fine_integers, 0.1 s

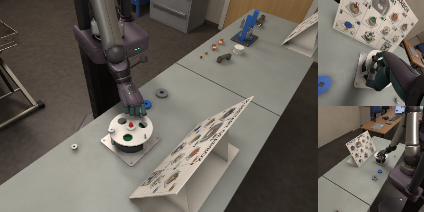R 415 -66 864, 0 0 -100, 100 0 0, 13, tips 16 28 106, 20 68 109, 6 45 70, -10 42 62, -22 41 56. Base. Camera 941 -363 1518, -56 43 -71, 56 83 7
41469,-6591,86414,22193,22203,45,1295,1557,2812,10631,2003,6758,10855,645,4457,7000,-974,4193,6227,-2172,4087,5568,0,0,0

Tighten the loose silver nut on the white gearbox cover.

41436,-6563,86427,22196,22207,43,876,389,3072,10626,3031,6301,10857,645,4457,6966,-977,4192,6197,-2134,4090,5523,-4,0,0
